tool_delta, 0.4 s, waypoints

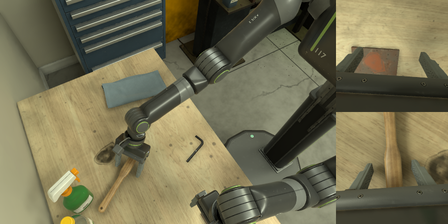R -137 866 282, -22 87 -44, -89 0 45, 75. L 104 721 82, -17 99 -4, -48 -5 87, 110. Camera 892, 0 86 51, 100 0 0

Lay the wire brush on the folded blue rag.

R499499499500500500460 L500500500
